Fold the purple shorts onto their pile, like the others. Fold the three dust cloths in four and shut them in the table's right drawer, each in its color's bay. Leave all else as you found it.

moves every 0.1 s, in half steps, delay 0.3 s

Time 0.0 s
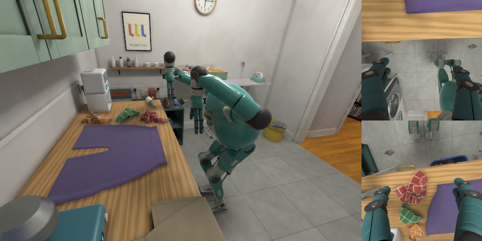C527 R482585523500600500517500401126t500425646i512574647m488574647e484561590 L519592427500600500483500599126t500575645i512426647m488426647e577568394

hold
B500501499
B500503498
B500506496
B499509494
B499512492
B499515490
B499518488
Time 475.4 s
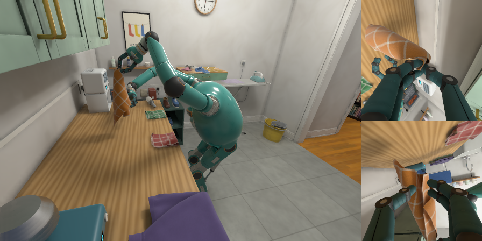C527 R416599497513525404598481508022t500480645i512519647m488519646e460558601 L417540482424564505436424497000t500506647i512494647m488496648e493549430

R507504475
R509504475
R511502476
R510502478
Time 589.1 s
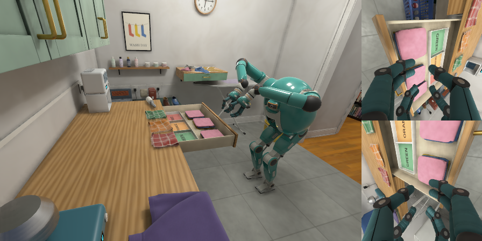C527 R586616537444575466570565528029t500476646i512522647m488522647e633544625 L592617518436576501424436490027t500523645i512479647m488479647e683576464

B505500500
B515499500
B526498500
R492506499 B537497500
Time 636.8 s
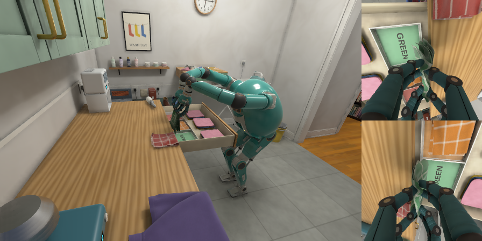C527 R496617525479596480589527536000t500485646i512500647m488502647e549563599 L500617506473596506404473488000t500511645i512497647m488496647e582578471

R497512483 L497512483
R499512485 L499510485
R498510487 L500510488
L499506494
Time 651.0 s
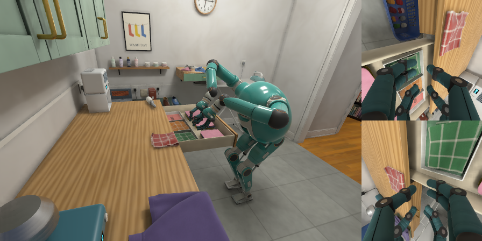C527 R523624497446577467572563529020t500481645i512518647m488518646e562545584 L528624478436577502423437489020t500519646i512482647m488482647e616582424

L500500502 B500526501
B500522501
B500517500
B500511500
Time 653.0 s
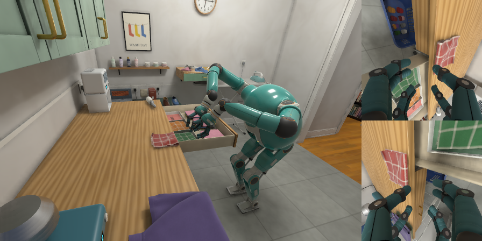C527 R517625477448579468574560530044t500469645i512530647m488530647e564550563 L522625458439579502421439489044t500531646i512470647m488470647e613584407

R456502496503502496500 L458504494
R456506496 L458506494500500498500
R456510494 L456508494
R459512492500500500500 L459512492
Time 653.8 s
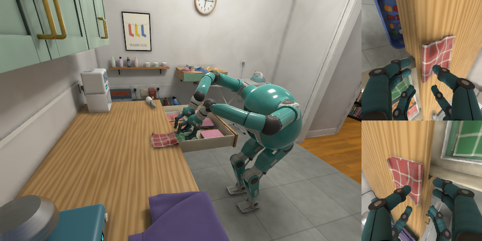C527 R499628475451581469576557530044t500469645i512530647m488530647e560563558 L504628456442582503419443489044t500531646i512470647m488470647e602588417

R485528495 L486526497
R493526497 L492528499
R496524499 L496524499
R498520500 L498520500
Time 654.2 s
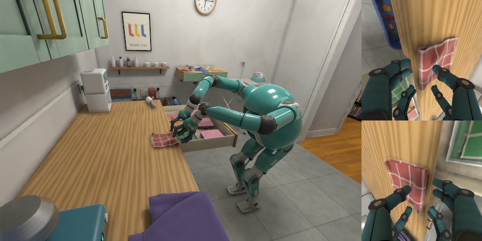C527 R494632474451582469576557531044t500469645i512530647m488530647e559568555 L499632455442582503419443489044t500531646i512470647m488470647e600589419

R498518500 L498518500
R500510500 L500512498
hold
hold
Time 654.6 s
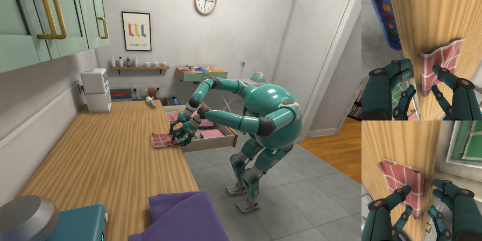C527 R493637473451581469576557531044t500469645i512530647m488530647e558572554 L498637454442582503419443489044t500531646i512470647m488470647e599591420

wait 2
R498502500 Lt500499500
hold
R500502500 Lt500498500
R500502500
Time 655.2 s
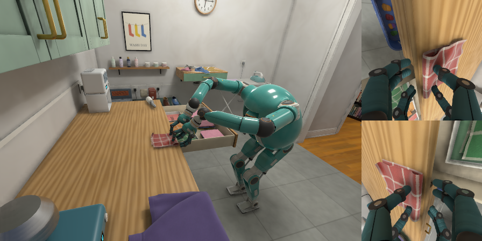C527 R493638473451581469576557530044t500469645i512530647m488530647e558572554 L499638454442581503419443489045t500532646i512470647m488470647e600592419

R500502500
R500504500
R504504501 L502502502t500498499
R508504501 L506502503
R508500501 L508502501
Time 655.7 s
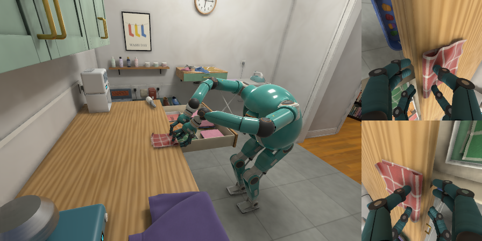C527 R493639473451581469576558530044t500469645i512530647m488530647e558573554 L499638454442581503419443489044t500531646i512470647m488470647e600592419

R507502503 L508500501
R507502503 L508500501t500501501
R508502501 L508502501
R508504501 L508502501
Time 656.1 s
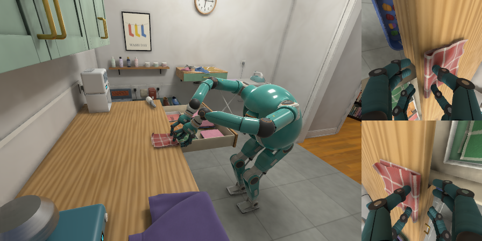C527 R494639473451581469576558530044t500469645i512530647m488530647e558572554 L500639455442581503419443489043t500530645i512470647m488470647e600592419

R508504501 L508502501
R508502501 L507502503
R510502502 L507502503
R509502504 L508502501t500500499
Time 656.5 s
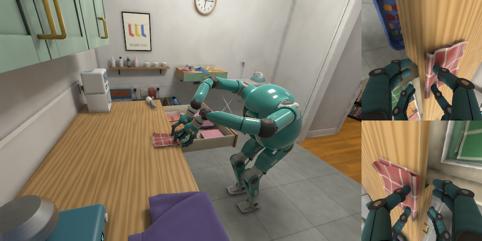C527 R496640474451581469576558530045t500468645i512530647m488530647e558571555 L501639455442581503419443489044t500531646i512470647m488470647e601592418

R508502501 L508502501
L506502501
Lt500499500
Rt500502501
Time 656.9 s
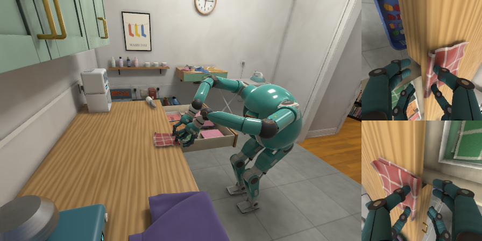C527 R498640475451581469576558530045t500468645i512530647m488530647e558569556 L503639456442581503419443489045t500532646i512470647m488470647e602592417

hold
Rt500505500i500495500m500496500 Lt500496500i500504500m500505500
R500500500t500507500i500494500m500495500 Lt500495500i500505500m500506500
R500498500t500507499i500494500m500495500 L502500500t500495500i500505500m500506500
R500498500t500507499i500494500m500495500 L504500501t500495500i500505500m500506500
R500498502t500507499i500494500m500495500 Lt500495500i500505500m500506500
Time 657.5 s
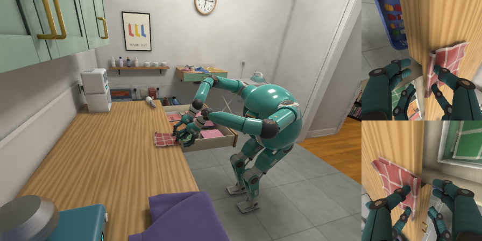C527 R499640475450581469576558530044t500469646i512529647m488529647e558569556 L504639456442581503419443489044t500531645i512471647m488471647e602592416

R500498502i500494500m500495500 L500500500t500495500i500505500m500506500
R500498500t500506500i500494500m500495500 L500498500t500495500i500505500m500506500
Rt500505500i500494500m500495500 L500498500t500494500i500505500m500506500
R500498500t500506500i500494500m500495500 L500498500t500494500i500505500m500506500
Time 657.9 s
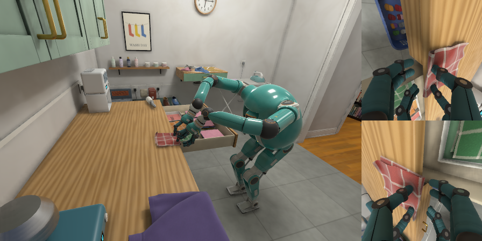C527 R499639475451581469576558530029t500475646i512521647m488522647e558569557 L504639456442581503419443489031t500527646i512478647m488480647e603592416

Rt500506499i500494499m500495500 L498498500t500494499i500505500m500506499
R498498500t500507499i500494499m500495500 L498498500t500493499i500505500m500506499
R498498500t500507500i500494500m500495500 L500498500t500494500i500505500m500506500
Rt500506500i500495500m500495500 L500498500t500494500i500505500
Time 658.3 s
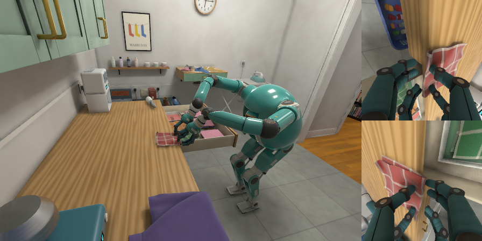C527 R499638475451581469576558530020t500479646i512515647m488517647e558568557 L504638456442581503419443489021t500523646i512483647m488486647e603592416

R500498502t500501499i500495500m500494500 L500498500t500494500i500505500m500505500
R500498502i500494500m500494500 L498498500t500493499i500505500m500506500
Ri500494500m500493499 Lt500493499i500505500m500506500
R498498500i500494499m500493499 L498498500t500493500i500505500m500505500
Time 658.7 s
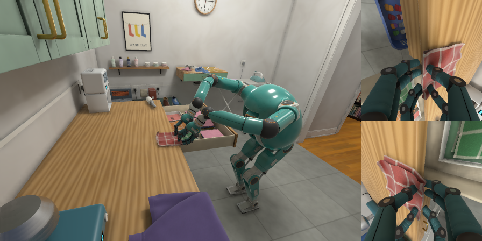C527 R499638475451581469576558530011t500483647i512509647m488513647e558568557 L504638456442581503419443489010t500517646i512488647m488492647e603591416

R498496500i500495499m500493499 Li500506500
Rm500494500 L500498500t500499499i500506500
R500498500t500504499i500497499m500497499 L500498500t500492497i500505498m500508497
R500498500t500512496i500491496m500492496 Lt500484493i500510495m500513494
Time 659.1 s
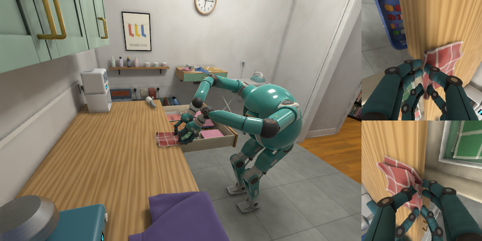C527 R498637475451581469576558531005t500483646i512503647m488506647e558568557 L504637456442581503419443489000t500512647i512494647m488496648e603591416

R500498500t500519492i500486493m500487493 Lt500477489i500515492m500517491
Rt500520491i500485492m500486492 L500498500t500476488i500516491m500518490
R500500500
R500500500
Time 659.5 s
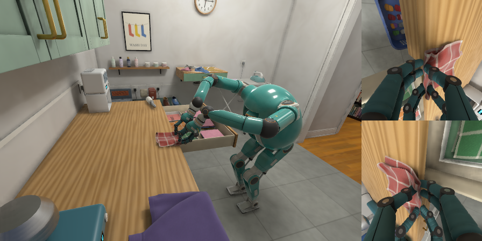C527 R498637475451581469576558530001t500484645i512501647m488503647e558568557 L504637456442582503419443489000t500511647i512495648m488497648e603591416

hold
R500500500
hold
L500500500
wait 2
R504496501 L502494500
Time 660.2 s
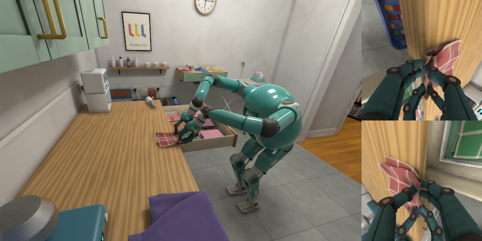C527 R498636475451581469576558530000t500484645i512501647m488502646e558568557 L504636456442582503419443489000t500510647i512495647m488498647e603591416

R506490501500500498500 L504490501
R507484503 L508486501
R510482502500498498500 L508482501498500498500
R512480502 L508478501
R510480502500500498500 L510478502500500498500
R510478502501500496500 L510476502501500496500
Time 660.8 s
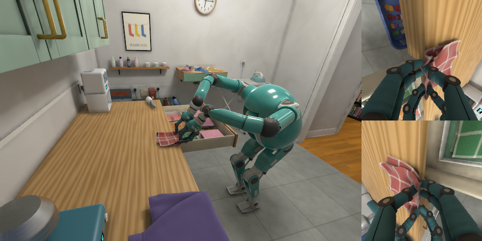C527 R500635475451582470576557530000t500484645i512501647m488502646e558566558 L505635456442581503419443489000t500510647i512495647m488498647e603590416

R508476501501500494500 L508476501501500496500
R508474501503500494500 L507476503501500494500
R508476501503500494500 L506474501501500494500
R506480501501500494500 L506476501501500494500
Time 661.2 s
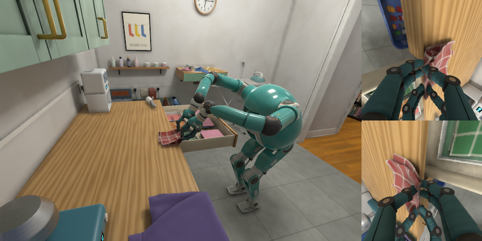C527 R502630475453583469577555531000t500484645i512501647m488502646e559563559 L507630456444583503418444489000t500510647i512496647m488498647e603587416

R504482503501500496500 L504480501501500496500
R502484502503500496500 L502484502501500496500
R502486500 L502488502
R502492500500500498500
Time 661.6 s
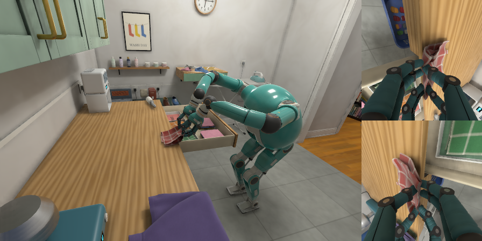C527 R504625476457585471580551532000t500484645i512501647m488502646e559562560 L509624457447585503415448489000t500510647i512496647m488498647e603584416

hold
hold
hold
hold
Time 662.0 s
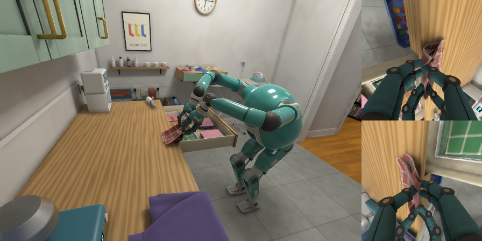C527 R504622476458586472581550533000t500484645i512501647m488502646e560561560 L509622457449586504415449488000t500510646i512496647m488498647e603583417

R500494500 L502494498500500498500
R500488500500500498500 L502486498501500496500
R502482500503500496500 L504480501499500496500
R504480501503500496500 L506480503499500494500
R506476501501500496500 L506478503501500494500
R506474503501500494500 L506474501501500494500
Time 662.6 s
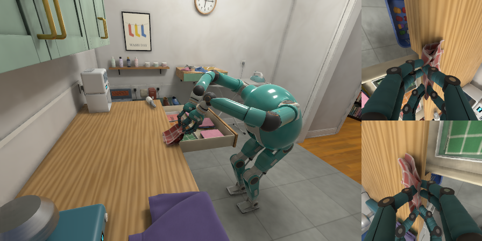C527 R504621476459587471581549532000t500484645i512501647m488502646e560560560 L509620457450586504414451488000t500510646i512496647m488498647e602582417

R507474503503500494500 L508472501501500492500
R510472502503502494500 L509472504501500492500
R509470504503502493500 L509470504501500492500
R509470506504500491500 L509470504500500490500
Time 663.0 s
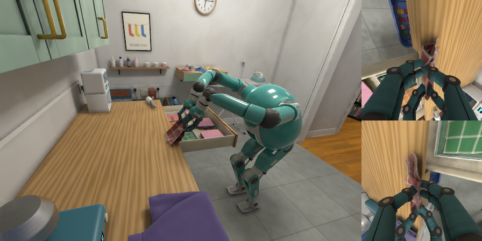C527 R505616476462588473583546533000t500485645i512501647m488502646e561559559 L511615457454589504412454488000t500510646i512496647m488498647e601580419

R513468509504500491500 L513468507500500488500
R514468511506500489500 L514466511502500488500
R512472514506500489500 L512472514502500488500
R510482514504500491500 L507482516502498490500
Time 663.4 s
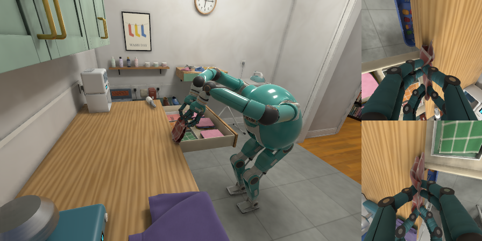C527 R508609477467591475585540534000t500485645i512501647m488502646e562557557 L513609458460591505409461488000t500510646i512496647m488498647e600576421

R503490517503500493500 L501490518500498492500
R500496522 L498498520
R497500526501500496500 L497500524500500498500
R495500526 L497500526500500498500
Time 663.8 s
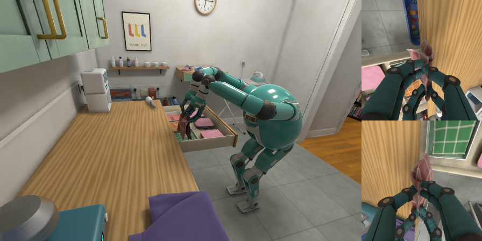C527 R511604480474594479588532535000t500485645i512501647m488502646e563556557 L516603461468594506406469487000t500510646i512496647m488498647e598572426

R495500526500500498500 L495500526501500496500
R495500526500500498500 L493500525
R494500523 L494500521
R495500517 L497500518
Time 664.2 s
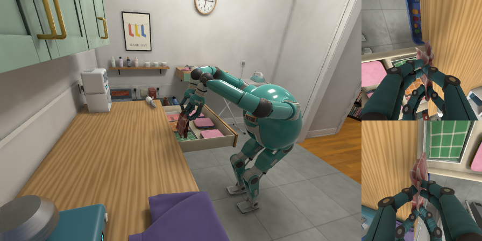C527 R510603486477595479589529535000t500485645i512501647m488502646e562555562 L515603467471595506405472487000t500509646i512496646m488498647e594571431

R498500510502500498500 L498500510
hold
R500500500500500500500
hold
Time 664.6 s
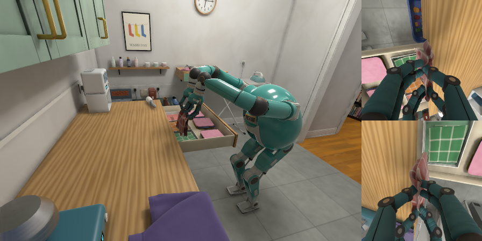C527 R509603490478595480589528535000t500485645i512501647m488502646e561554565 L514603471472596506405473487000t500509646i512496646m488498647e593571433

hold
hold
hold
hold
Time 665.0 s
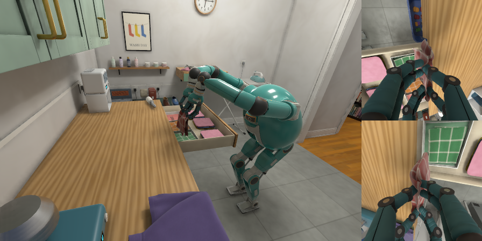C527 R509603491478596480589528536000t500485645i512501647m488502646e561554565 L514603472472596506405472487000t500509646i512496646m488498647e593571434

hold
hold
hold
hold
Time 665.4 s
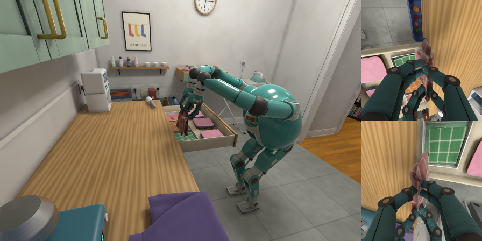C527 R509603491478596480589528536000t500485645i512501647m488502646e561554565 L514603472471596506405472487000t500509646i512496646m488498647e593571434

hold
hold
hold
hold
